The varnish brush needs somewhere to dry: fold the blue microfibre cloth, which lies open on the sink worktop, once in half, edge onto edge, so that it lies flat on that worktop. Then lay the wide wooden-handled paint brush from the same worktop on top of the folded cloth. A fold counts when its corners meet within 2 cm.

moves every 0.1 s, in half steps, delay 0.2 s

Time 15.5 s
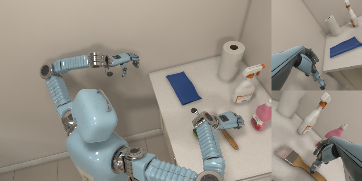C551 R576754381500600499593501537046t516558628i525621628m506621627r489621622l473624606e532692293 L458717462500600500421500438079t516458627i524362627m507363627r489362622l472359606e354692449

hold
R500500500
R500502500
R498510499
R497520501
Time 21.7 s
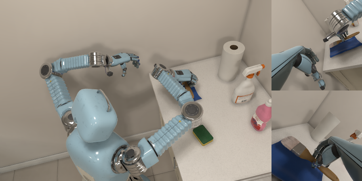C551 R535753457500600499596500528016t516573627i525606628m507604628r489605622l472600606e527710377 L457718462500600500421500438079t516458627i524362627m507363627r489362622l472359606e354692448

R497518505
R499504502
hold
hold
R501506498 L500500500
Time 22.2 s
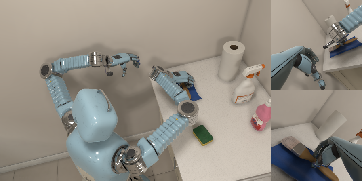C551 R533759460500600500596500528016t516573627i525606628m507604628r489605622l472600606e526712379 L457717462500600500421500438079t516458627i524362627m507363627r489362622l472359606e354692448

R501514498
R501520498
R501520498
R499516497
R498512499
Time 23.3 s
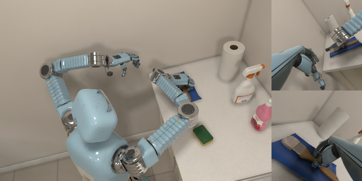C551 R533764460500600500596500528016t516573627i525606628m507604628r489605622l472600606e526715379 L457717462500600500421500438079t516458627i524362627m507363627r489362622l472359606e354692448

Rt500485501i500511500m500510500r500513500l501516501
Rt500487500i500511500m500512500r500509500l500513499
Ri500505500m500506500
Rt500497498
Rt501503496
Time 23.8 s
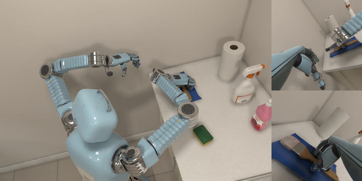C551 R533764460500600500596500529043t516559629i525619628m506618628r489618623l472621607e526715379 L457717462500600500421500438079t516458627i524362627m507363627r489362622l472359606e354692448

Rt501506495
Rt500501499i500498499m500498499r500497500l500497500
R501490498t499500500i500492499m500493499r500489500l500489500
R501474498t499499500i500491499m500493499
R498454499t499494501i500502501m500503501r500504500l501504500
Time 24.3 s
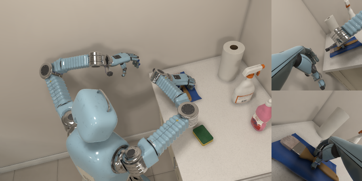C551 R533764460500600500596500528033t517566626i525616627m507616627r489615623l472617607e526715379 L457717462500600500421500438079t516458627i524362627m507363627r489362622l472359606e354692448

R496434500i500506501m500506501
R487422495e495452502
R469412491l500503499
R449414485e484440510
R431426480e477426510
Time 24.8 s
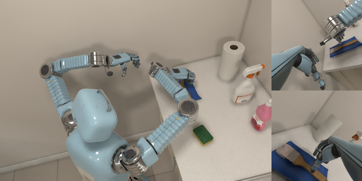C551 R530745459500600501596499529041t516560627i525618628m507618628r489619623l473621606e525705379 L457717462500600500421500438079t516458627i524362627m507363627r489362622l472359606e354691448

R428438479497500501500e474422507
R432448479e471428503
R446462483e473436500
R459472488e476448499
R475482492e482466500
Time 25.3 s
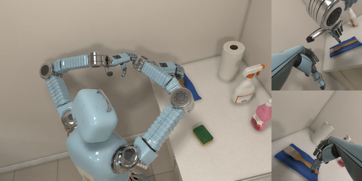C551 R513730454500600500596500529041t516560627i525618628m507618628r489619623l473622606e519686380 L457717462500600500421500438079t516458627i524362627m507363627r489362622l472359606e354692448

R488494496
R498498499
hold
hold
hold
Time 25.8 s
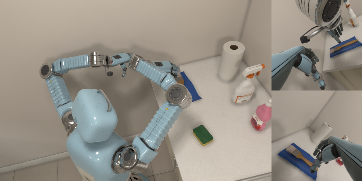C551 R510727453500600500596500528041t516560627i525618628m507618628r489619623l473622606e517682380 L457717462500600500421500438079t516458627i524362627m507363627r489362622l472359606e354692448

hold
hold
hold
hold
hold
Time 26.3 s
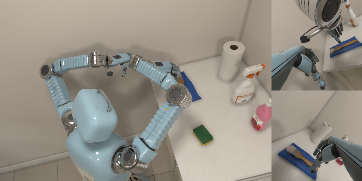C551 R510727453500600500596500528041t516560627i525618628m507618628r489619623l473622606e517682380 L457717462500600500421500438079t516458627i524362627m507363627r489362622l472359606e354692448

hold
hold
hold
hold
hold
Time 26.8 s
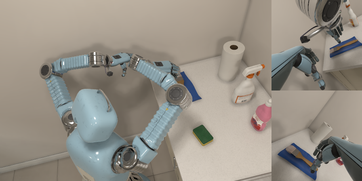C551 R510727453500600500596500528041t516560627i525618628m507618628r489619623l473622606e517682380 L457717462500600500421500438079t516458627i524362627m507363627r489362622l472359606e354692448

done
